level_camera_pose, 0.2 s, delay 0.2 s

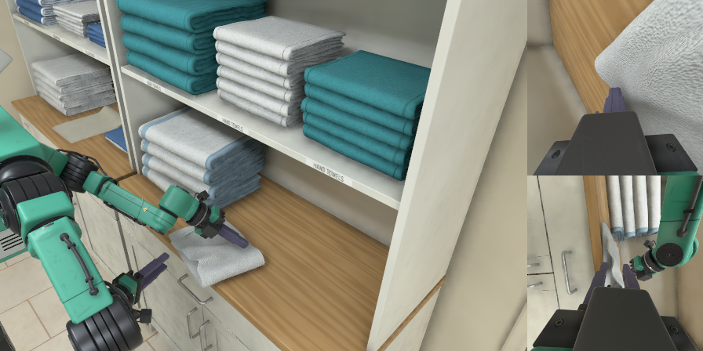R -257 766 760, 46 13 88, 27 -96 0, 28. L -55 780 850, 73 68 6, -68 73 -5, 0. Camera 810, 0 55 84, 100 0 0
R436692440546513588527404500028 L486695462573568506432573495000

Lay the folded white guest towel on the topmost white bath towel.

L493696464575566505434575496000
